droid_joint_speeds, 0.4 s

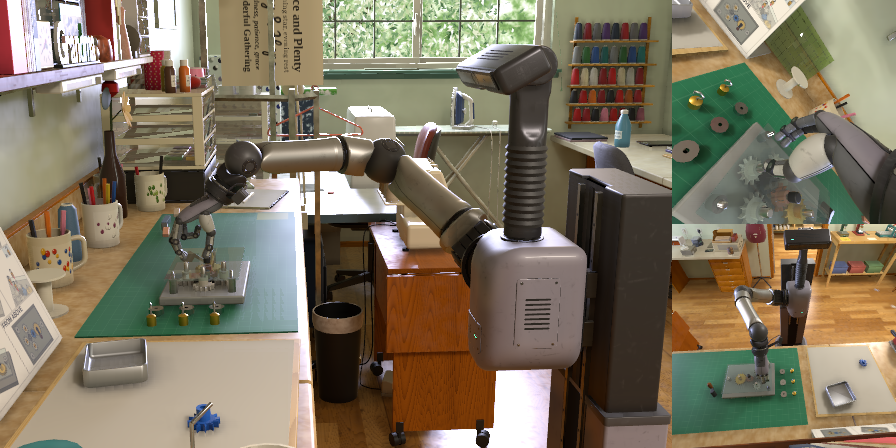R joints 136 41 48 78 -73 -58 29, 612 -218 99, 0 0 -100, 100 0 0, 28, tips 12 19 105, 20 59 105, 6 59 105, -9 34 56. Torso joints 646. Base. Camera 428 1211 496, -6 -97 -23, -100 6 0

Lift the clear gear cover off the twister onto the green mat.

[0.01, 0.30, 0.01, -0.09, -0.01, -0.06, -0.36, 0.66, 0.000, 0.000, 0.000, 0.000, 0.000, 0.000, 0.000, 0.000, 0.000, 0.000, 0.000, 0.000, 0.000, 0.000, 0.000, 0.000]
